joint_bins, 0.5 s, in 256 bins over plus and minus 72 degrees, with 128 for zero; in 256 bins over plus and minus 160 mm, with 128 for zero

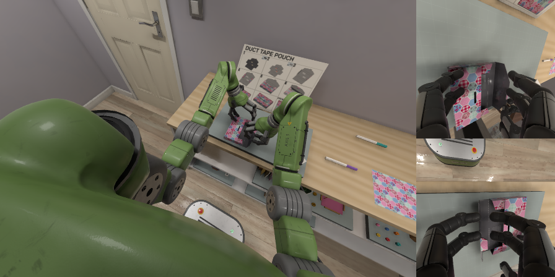R joints -18 4 60 55 137 152 52, 507 28 73, -4 32 -95, -4 94 32, 13, tips 19 -14 131, 18 14 131, -18 15 131, -18 -16 131. L joints 4 15 60 34 162 135 -130, 605 103 82, 4 -51 -86, 5 -86 51, 79, tips 19 48 147, 18 -48 147, -18 -48 146, -18 48 147. Torso joints 596. Base. Camera 90 33 648, 46 26 -85, 49 -87 0

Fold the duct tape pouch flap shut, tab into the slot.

128 125 122 136 133 120 132 26 128 128 128 128 128 128 128 128 128 128 128 128 128 128 128 128 128 128 128 161 128 128 128 128 128 128 128 128 128 128 128 128 128 128 128 128
